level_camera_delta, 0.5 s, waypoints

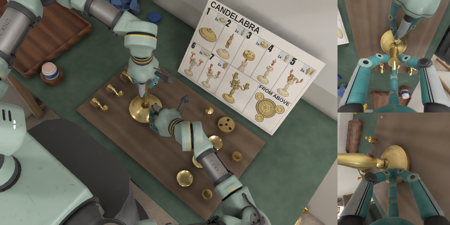R -21 964 509, -47 62 63, 37 78 -50, 0, tips 0 -9 147, 6 0 147, -6 0 147. L -52 854 545, 0 100 0, -7 0 -100, 23, tips 0 20 146, 16 -10 146, -17 -9 146. Base. Camera 1011, 3 88 47, 100 -3 0

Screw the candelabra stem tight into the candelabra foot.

R500504499499500500501t500512494i485494491m515495491 L502500500500622500486t500491496i491510495m511505495 B500500500
